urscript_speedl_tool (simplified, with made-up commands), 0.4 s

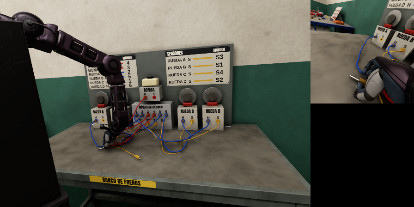R -303 408 854, -42 90 -14, -38 -4 92, 15, tips 14 20 91, 14 59 92, 5 37 63, -9 33 55, -18 33 50. Base. Camera 423, -2 22 97, 100 7 0

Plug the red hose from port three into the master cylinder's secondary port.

speedl(in_tool([-0.011, 0.002, 0.019, 0.00, 0.00, 0.00]), a=5)
rq_move(206)
set_thumb([0.000, 0.000, 0.000])
set_index([0.000, 0.000, 0.000])
set_middle([0.000, 0.000, 0.000])
set_ring([0.001, 0.004, 0.001])
set_little([0.000, 0.000, 0.000])
set_base([0.000, 0.000, 0.000])
